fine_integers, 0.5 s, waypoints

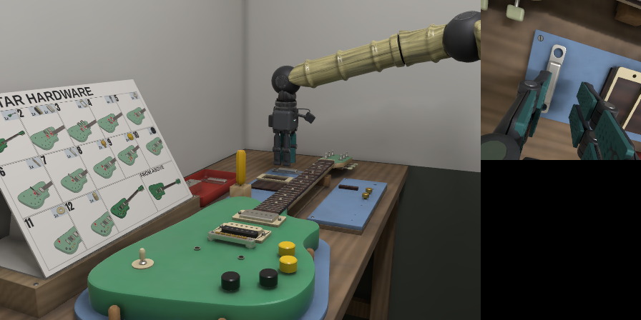R 791 -763 46, 0 0 -100, 11 99 0, 34. Base. Camera 469 568 379, 32 -92 -24, -94 -33 0
79055,-76253,4646,1779,31356,-28,3425,0,0,0

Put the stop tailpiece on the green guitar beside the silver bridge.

78602,-77930,1654,1640,31375,16,3459,-2,0,-2
